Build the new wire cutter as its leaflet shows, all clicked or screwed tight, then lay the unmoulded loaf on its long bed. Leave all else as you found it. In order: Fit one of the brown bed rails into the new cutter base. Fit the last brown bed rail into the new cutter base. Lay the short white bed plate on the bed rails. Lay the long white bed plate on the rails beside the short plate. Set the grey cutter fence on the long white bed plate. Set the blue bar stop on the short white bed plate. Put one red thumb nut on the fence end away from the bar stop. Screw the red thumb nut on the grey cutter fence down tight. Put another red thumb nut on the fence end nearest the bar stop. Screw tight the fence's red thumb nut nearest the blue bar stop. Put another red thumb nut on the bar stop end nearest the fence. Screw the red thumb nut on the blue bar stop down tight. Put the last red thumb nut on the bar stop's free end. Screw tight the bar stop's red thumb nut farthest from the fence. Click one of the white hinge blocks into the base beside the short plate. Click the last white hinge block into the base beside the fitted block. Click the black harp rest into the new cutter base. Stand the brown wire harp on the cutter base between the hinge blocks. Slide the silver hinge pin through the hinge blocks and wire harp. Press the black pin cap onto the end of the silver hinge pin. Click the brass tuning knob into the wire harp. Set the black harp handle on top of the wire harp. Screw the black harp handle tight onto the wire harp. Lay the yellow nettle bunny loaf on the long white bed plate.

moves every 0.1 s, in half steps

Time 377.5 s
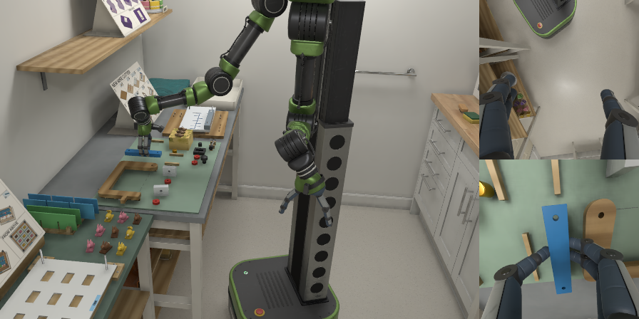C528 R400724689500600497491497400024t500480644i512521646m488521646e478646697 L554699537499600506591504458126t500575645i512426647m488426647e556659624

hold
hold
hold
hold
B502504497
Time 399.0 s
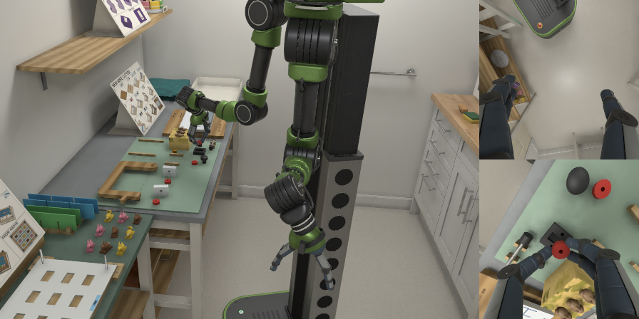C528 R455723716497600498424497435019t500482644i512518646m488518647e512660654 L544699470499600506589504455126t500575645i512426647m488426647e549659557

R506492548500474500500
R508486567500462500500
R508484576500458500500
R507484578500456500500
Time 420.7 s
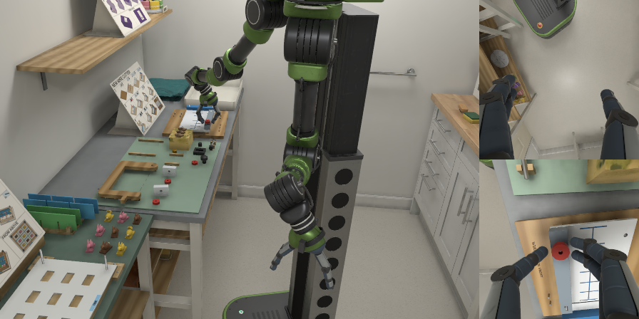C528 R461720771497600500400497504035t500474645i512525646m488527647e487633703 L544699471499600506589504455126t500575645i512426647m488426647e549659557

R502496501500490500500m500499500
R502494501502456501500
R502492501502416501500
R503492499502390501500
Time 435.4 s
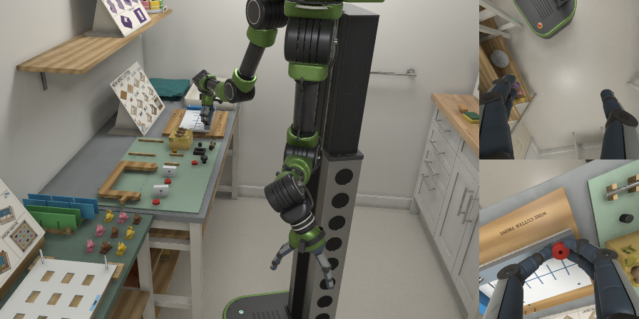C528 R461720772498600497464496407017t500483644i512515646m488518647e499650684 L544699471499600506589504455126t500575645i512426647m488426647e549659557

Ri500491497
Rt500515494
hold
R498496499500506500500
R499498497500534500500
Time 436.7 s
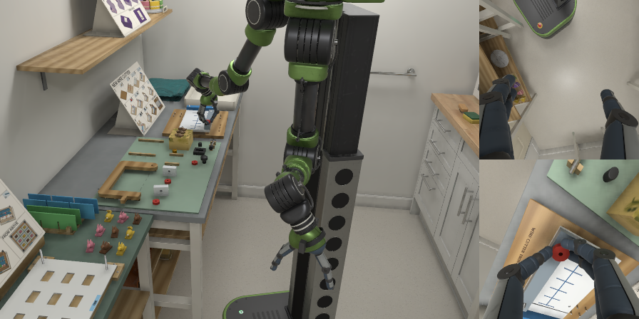C528 R461720771497600498416496446015t500483644i512511645m488519647e493644692 L544699470499600506589504455126t500575645i512426647m488426647e549659557

hold
Rt500508497i500498499m500490497
Rt500499500i500499500m500499500
Rt500498500i500502500m500501500
R497496505502500501500t500497500i500503500m500502500
Rt500497500i500504500m500503500
Rt500493500i500512500m500507499
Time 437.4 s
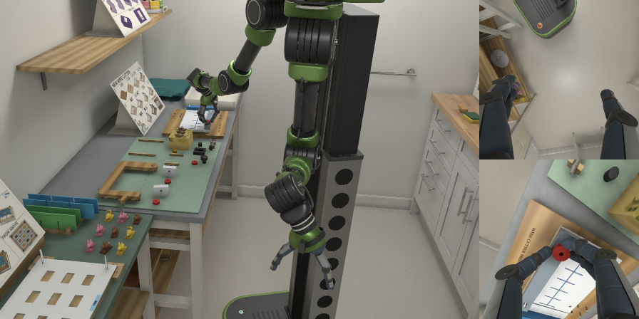C528 R461720771497600498416496446020t500480644i512513645m488522647e493644692 L544699470499600506589504455126t500575645i512426647m488426647e549659557

R495496504t500494501i500515501
Rt500495501i500517501m500504499
Rt500497501i500509501m500501500
Ri500502500m500499500
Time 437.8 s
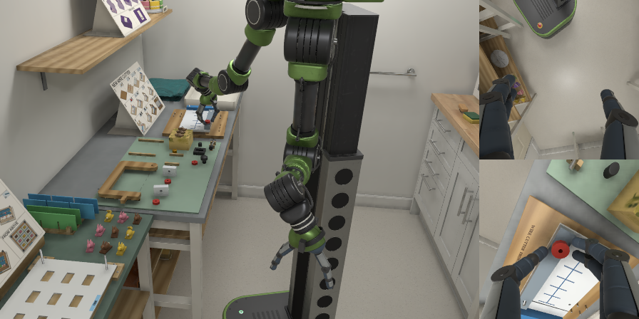C528 R460720772497600498416496446037t500474645i512529646m488527646e493643693 L544699471499600506589503455126t500575645i512426647m488426647e549659557

R504490497i500498500
R504476497t500499500
R502466488500496500500
R499462468500490500500
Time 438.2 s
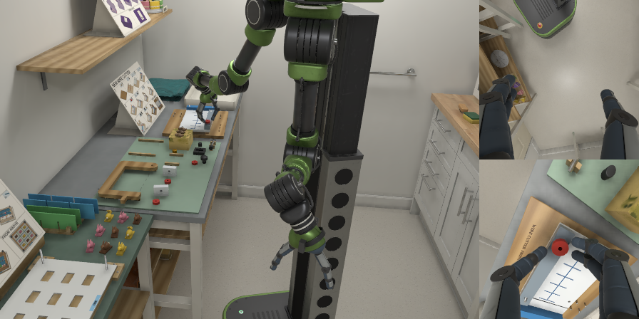C528 R460717772497600498416496446037t500473645i512527646m488527646e493644692 L544699471499600506589504455126t500575645i512426647m488426647e549659557

R496470437500482500500
R492482406500472500500
R494492382500464500500
R493498370500460500500
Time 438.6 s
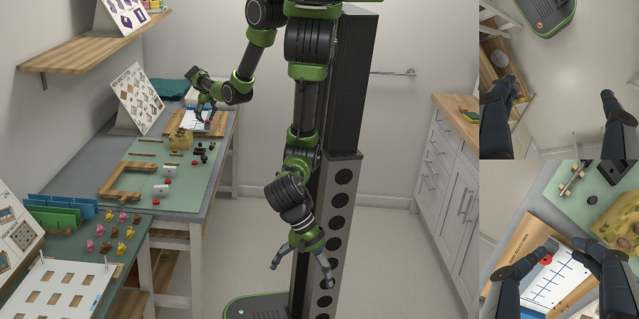C528 R459714759497600498425497434037t500472645i512527646m488526646e498652679 L544699471499600506589503455126t500575645i512426647m488426647e549659557

R492500367500460500500
R491504369500460500500
R491506369500460500500
R491506369497458501500
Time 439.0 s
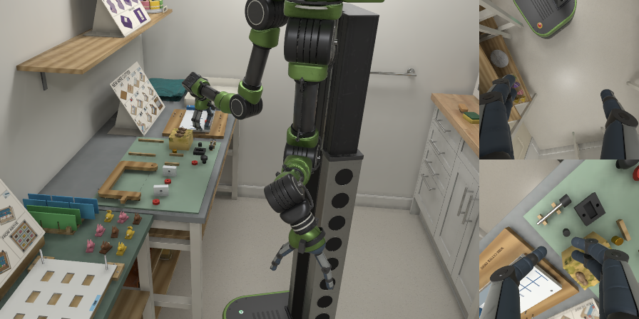C528 R457714736498600498442497419037t500472645i512527646m488526646e508658661 L544699470499600506589503455126t500575645i512426647m488426647e549659557

R489508368497458501500
R489508368499460502500
R491512369500460500500
R491514369500460500500
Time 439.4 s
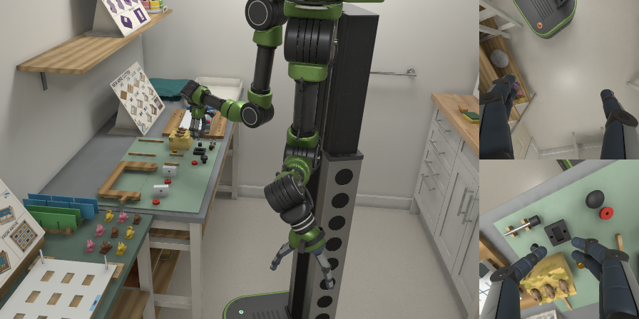C528 R454716714499600497463497407037t500472645i512527646m488526646e519660649 L544699470499600506589503455126t500575645i512426647m488426647e549659557

R491520374498460499500
R493526379497462501500
R494530398497468501500
R495534423499476502500
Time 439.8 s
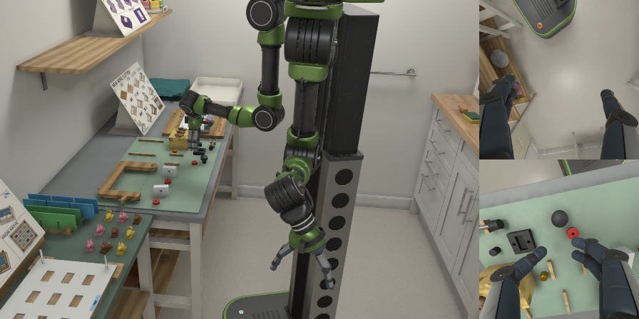C528 R453720694500600497484497401037t500472645i512527646m488526646e529660644 L544699470499600506589504455126t500575645i512426647m488426647e549659557

R497530453499486502500
hold
R500508491
R501502498
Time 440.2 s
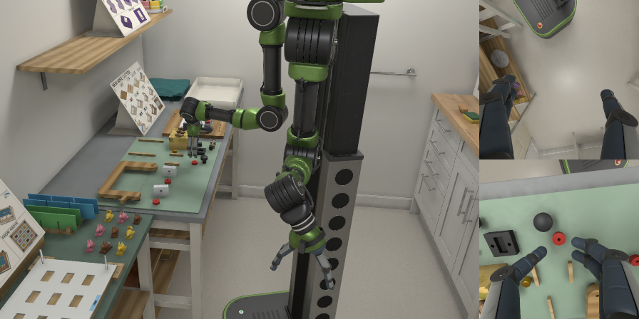C528 R452724688499600497491497400037t500472645i512527646m488526646e532660643 L544699470499600506589504455126t500575645i512426647m488426647e549659557

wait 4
R500500500
hold
hold
R502500501
hold
R502500501
hold
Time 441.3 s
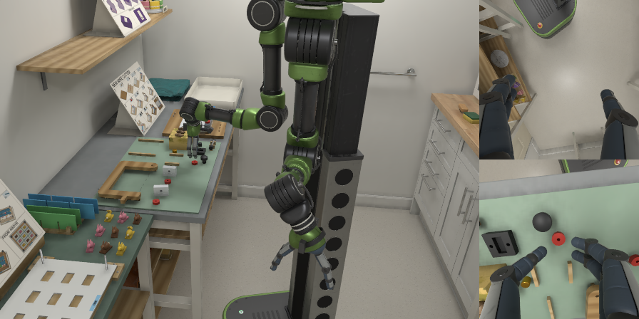C528 R452724688499600497491497401037t500472645i512527646m488526646e531660643 L544699470499600506589504455126t500575645i512426647m488426647e549659557

R502510501500498500500
R504528502
R504544502
R504550502
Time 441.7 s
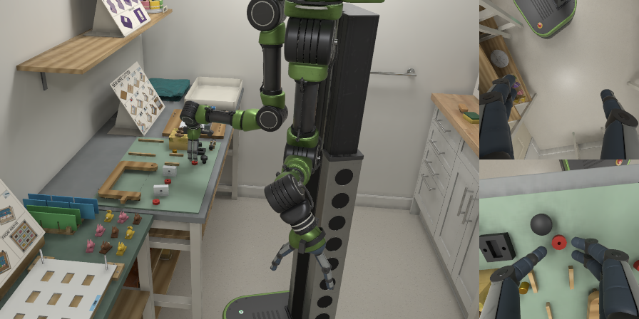C528 R452729688499600497491497400037t500472645i512527646m488526646e531660643 L544699470499600506589504455126t500575645i512426647m488426647e549659557

R502544501
R502534501
R502522501
R503512499
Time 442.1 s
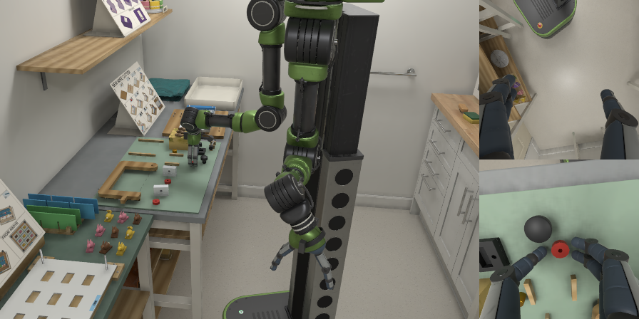C528 R452734688499600497491497400037t500472645i512527646m488526646e530660644 L544699470499600506589504455126t500575645i512426647m488426647e549659557

hold
hold
Rt500505500i500496500m500495500
hold
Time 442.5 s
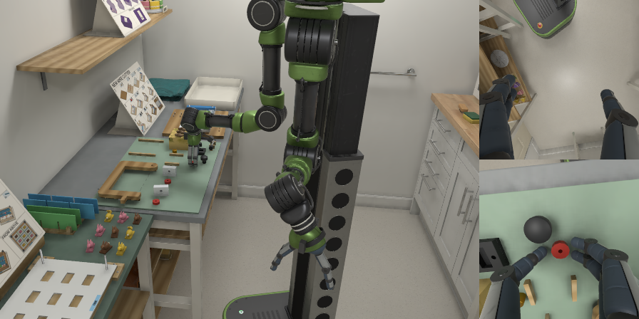C528 R452735688499600497491497400034t500474645i512525646m488524646e530660644 L544699470499600506589504455126t500575645i512426647m488426647e549659557

hold
Rt500505500i500496500m500495500
Rt500505500m500495500
Ri500496500
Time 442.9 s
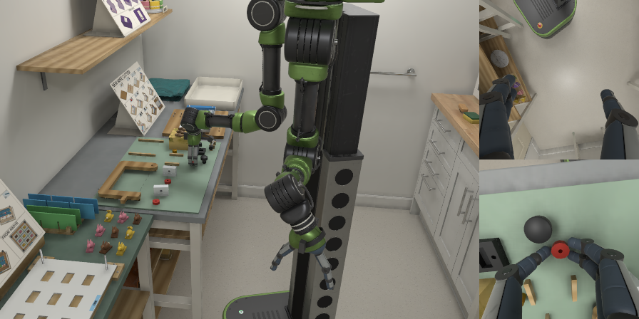C528 R452735688499600497491497400024t500479645i512521646m488519646e530660644 L544699470499600506589504455126t500575645i512426647m488426647e549659557

Rt500505500i500496500m500495500
Rt500502500m500500501
Rt500499500i500496501m500501500
Rt500503499i500499500m500497499
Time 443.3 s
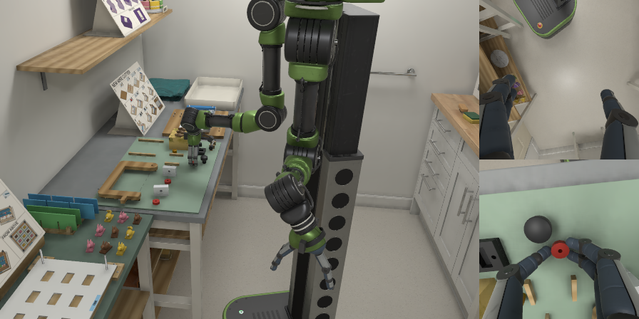C528 R452735688499600497491497400022t500480646i512518647m488519647e530660644 L544699470499600506589504455126t500575645i512426647m488426647e549659557

Rt500508497i500496498m500492497
Rt500513496i500493497m500490497
Rt500514495i500491497m500490497
Rt500512496
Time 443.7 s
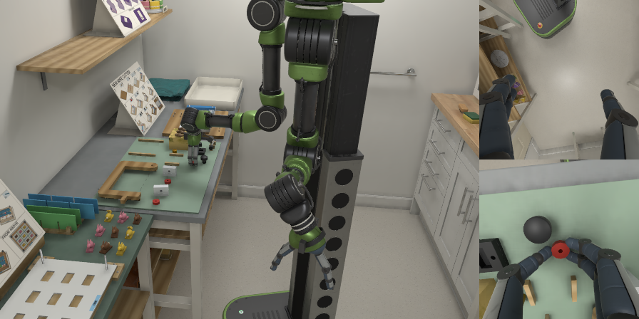C528 R452735688499600497491497400018t500482645i512518646m488517646e530660644 L544699470499600506589504455126t500575645i512426647m488426647e549659557

hold
Rt500509497i500492498m500492498
Rt500508498i500493498m500493498
hold
R502498501t500510496i500492497m500491497
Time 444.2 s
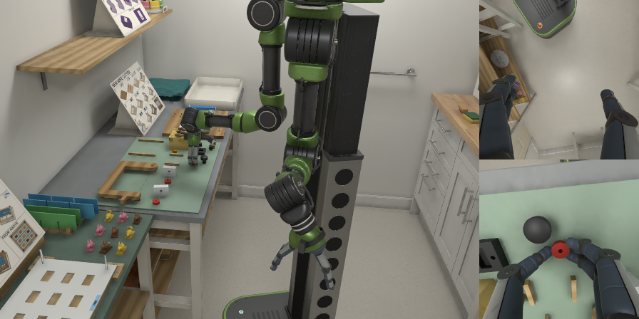C528 R452735688499600497491497400019t500482645i512518646m488517647e530660644 L544699470499600506589504455126t500575645i512426647m488426647e549659557

R502492501t500512496i500491497
R502482501t500510496i500492497m500492497
R500470500t500507498i500494498m500493498
R502460501
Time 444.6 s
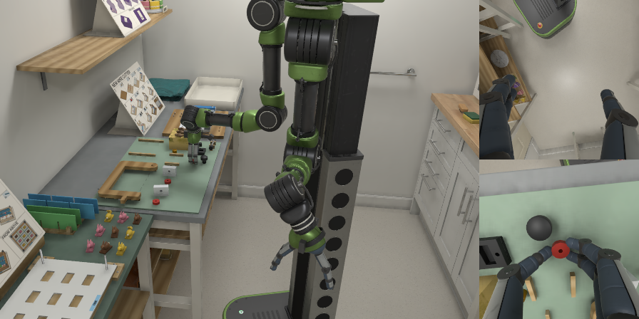C528 R452732688499600497491497400019t500482645i512519646m488517647e531660643 L544699470499600506589504455126t500575645i512426647m488426647e549659557

R502446501i500493498
R502436501
R502436501
R502446501
